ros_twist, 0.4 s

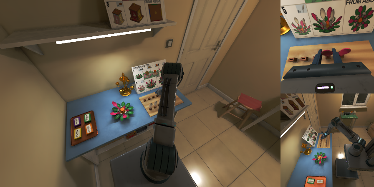R 607 -361 874, 71 2 -71, 3 -100 0, 34. Base. Camera -3 117 1628, 63 -28 -72, -41 -91 0

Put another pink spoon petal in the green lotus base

twist: {linear: {x: 0.001, y: 0.006, z: 0.041}, angular: {x: 0.00, y: 0.00, z: 0.00}}
gripper: {position: 0.000}
cmd_vel: {linear: {x: 0.000, y: 0.000}, angular: {z: 0.000}}
